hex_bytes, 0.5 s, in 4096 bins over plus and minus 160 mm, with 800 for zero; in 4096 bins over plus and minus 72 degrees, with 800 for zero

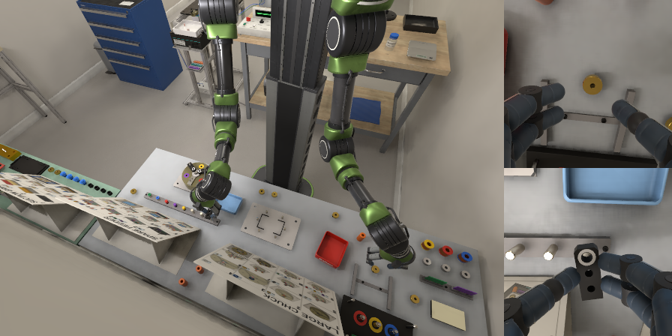R -209 869 409, 0 100 -1, 96 0 -28, 15, tips 0 -15 144, 12 17 146, -12 18 146. L 406 877 211, 0 100 0, 94 0 -35, 42, tips 0 30 146, 12 -29 147, -12 -29 147. Base. Camera 1808, -4 81 58, 100 4 0

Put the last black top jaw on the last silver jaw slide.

B014A774E7FB80787CFF6800800800800800800800800800800800800800800800AAD800800800800800800800800800800800800
